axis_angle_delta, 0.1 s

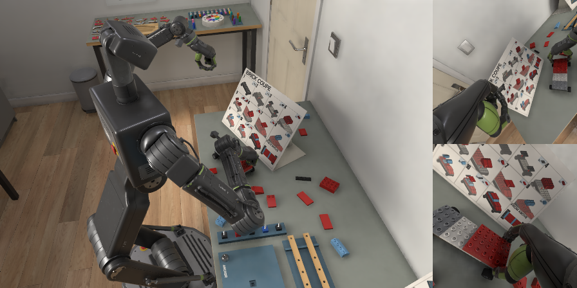R 398 -92 56, 1 1 -100, 100 7 1, 57, tips 15 8 124, 24 80 125, 7 80 125, -10 43 56, -22 42 51. L 446 270 324, 0 -1 -100, -77 64 -1, 0, tips 17 -42 106, 20 -51 108, 7 -45 64, -10 -42 57, -21 -42 52. Base. Camera -157 -867 1061, 35 65 -68, 85 -52 -5

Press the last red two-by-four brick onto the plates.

right position: 0.0 0.0 0.0; rotation: 0.07 0.94 -0.34 0.3; gripper: 4.2; thumb: 0.4 4.9 -1.5; index: -0.2 -2.3 -0.4; middle: -0.1 -2.4 -0.7; ring: 0.0 -0.1 0.0; little: 0.0 0.0 0.0
left position: 0.0 0.0 0.0; thumb: 0.4 -2.0 -1.5; index: 0.4 1.9 -1.5; middle: 0.0 0.0 0.0; ring: 0.0 0.0 0.0; little: 0.0 0.0 0.0
base: 0.0 0.0 0.0
